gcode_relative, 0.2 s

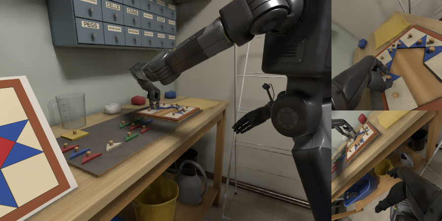R 255 -8 -9, -21 87 -45, 91 0 -42, 96, tips 15 -12 123, 21 106 124, 4 106 125, -13 107 122, -28 104 102. L 604 295 46, 0 0 -100, -55 83 0, 11, tips 15 -28 125, 15 -66 125, 6 -44 74, -10 -40 66, -21 -39 60. Base. Camera -390 665 305, 88 -39 -26, -41 -91 -1

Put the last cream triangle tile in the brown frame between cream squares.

T2 G91 G1 X-2.4 Y1.2 Z12.5 A0.0 B0.0 C0.5 S10.9
